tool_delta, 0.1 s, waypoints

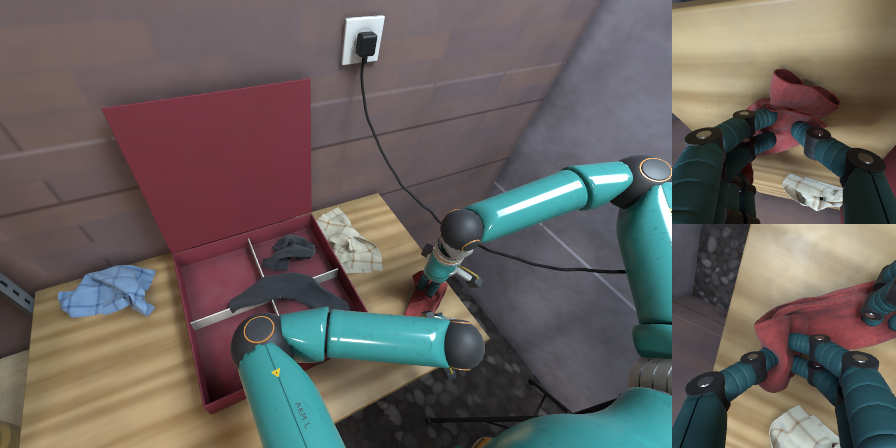R 275 651 396, 8 99 13, -61 15 -78, 5, tips 0 -12 145, 12 10 146, -12 10 146. L 238 685 304, 4 87 49, -95 18 -25, 12, tips 0 15 145, 12 -14 147, -12 -14 146. Base. Camera 1447, 6 75 65, 100 -8 0

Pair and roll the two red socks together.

R502512500502498483495t500507497i500494498m500494498 L500500501500500500502t500502500i500499500m500500500 B499500500
